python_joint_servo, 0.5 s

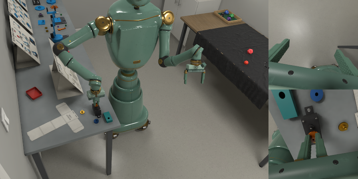R joints 58 74 -90 113 86 -75 65, 338 -370 85, 0 0 -100, 3 -100 0, 12. L joints 34 -11 19 116 64 -159 36, 504 272 263, 46 -12 -88, -25 -97 0, 110. Torso joints 384. Base. Camera 1377 -619 1280, -64 32 -70, 38 92 9
right.servo_j([1.017, 1.283, -1.562, 1.979, 1.497, -1.301, 1.131])
right.gripper.move(0.012)
left.servo_j([0.597, -0.192, 0.329, 2.032, 1.124, -2.774, 0.624])
left.gripper.move(0.110)
torso.move(0.384)
base.move(0.000, 0.000, 0.000)

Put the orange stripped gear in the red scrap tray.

right.servo_j([1.054, 1.441, -1.500, 1.912, 1.667, -1.306, 0.866])
right.gripper.move(0.000)
left.servo_j([0.597, -0.193, 0.330, 2.033, 1.125, -2.775, 0.624])
